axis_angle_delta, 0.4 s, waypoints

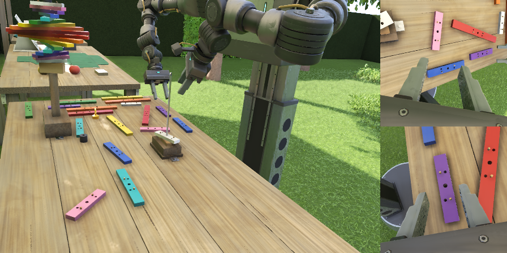R 266 -301 64, 17 64 -75, 97 -26 0, 42. L 409 2 197, 3 -57 -82, -52 -71 47, 42. Base. Camera 1033 739 427, -63 -69 -36, -76 65 9

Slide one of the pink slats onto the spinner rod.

right position: 0.0 0.0 0.0
left position: -1.3 -9.3 -0.4; rotation: 0.64 -0.71 0.28 28.3
base: 0.0 0.0 0.0
